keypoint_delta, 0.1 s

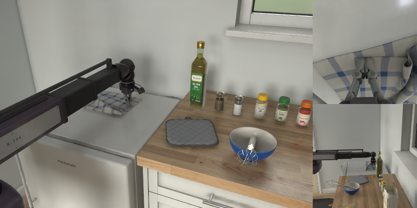R -140 641 1257, 0 100 0, -62 0 -78, 0. Camera 655, 0 45 89, 100 1 0

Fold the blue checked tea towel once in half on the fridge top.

R497500503514500503502501489
